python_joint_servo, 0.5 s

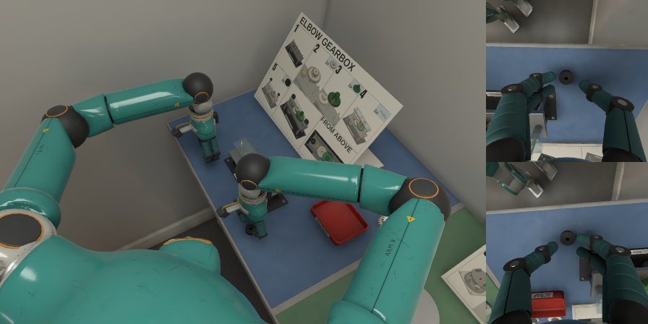R joints 92 38 -84 112 -100 78 -134, 367 -16 45, 1 2 -100, 66 75 2, 27, tips 0 -22 145, 12 22 146, -12 22 146. L joints 75 47 -59 84 -105 91 97, 534 183 47, 0 0 -100, 67 74 0, 36, tips 0 28 145, 12 -25 146, -12 -26 146. Torso joints 463. Base. Camera -32 -160 895, 54 22 -81, 37 -93 -1
right.servo_j([1.612, 0.656, -1.464, 1.958, -1.748, 1.367, -2.331])
right.gripper.move(0.027)
right.move_thumb(0.000, -0.022, 0.145)
right.move_index(0.012, 0.022, 0.146)
right.move_middle(-0.012, 0.022, 0.146)
left.servo_j([1.315, 0.826, -1.022, 1.465, -1.824, 1.581, 1.694])
left.gripper.move(0.036)
left.move_thumb(0.000, 0.028, 0.145)
left.move_index(0.012, -0.025, 0.146)
left.move_middle(-0.012, -0.026, 0.146)
torso.move(0.463)
base.move(0.000, 0.000, 0.000)

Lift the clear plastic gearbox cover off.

right.servo_j([1.710, 0.860, -1.339, 2.168, -1.777, 1.453, -1.823])
right.gripper.move(0.032)
right.move_thumb(0.000, -0.025, 0.145)
right.move_index(0.012, 0.024, 0.147)
right.move_middle(-0.012, 0.024, 0.146)
left.servo_j([1.503, 0.763, -1.020, 1.470, -1.714, 1.713, 1.169])
left.gripper.move(0.054)
left.move_thumb(0.000, 0.036, 0.145)
left.move_index(0.012, -0.034, 0.146)
left.move_middle(-0.012, -0.035, 0.146)
